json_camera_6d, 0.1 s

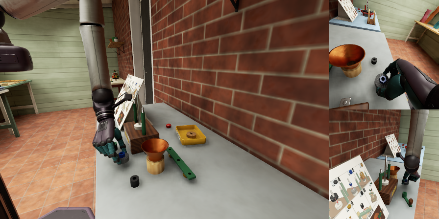R -150 161 509, 39 88 26, -6 31 -95, 26, tips 15 18 125, 14 73 125, 7 44 66, -10 40 59, -21 40 54. Base. Camera 348, -2 -95 -31
{"arm": {"position": [-0.150, 0.161, 0.509], "rotation": [0.921, -0.351, -0.171, -0.060, 0.308, -0.950], "gripper": 0.026, "thumb": [0.015, 0.018, 0.125], "index": [0.014, 0.073, 0.125], "middle": [0.007, 0.044, 0.066], "ring": [-0.010, 0.040, 0.059], "little": [-0.021, 0.040, 0.054]}, "base": [0.000, 0.000, 0.000]}

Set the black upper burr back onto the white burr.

{"arm": {"position": [-0.150, 0.157, 0.508], "rotation": [0.921, -0.351, -0.171, -0.060, 0.307, -0.950], "gripper": 0.011, "thumb": [0.016, 0.036, 0.121], "index": [0.017, 0.056, 0.121], "middle": [0.007, 0.044, 0.064], "ring": [-0.010, 0.041, 0.057], "little": [-0.021, 0.041, 0.052]}, "base": [0.000, 0.000, 0.000]}
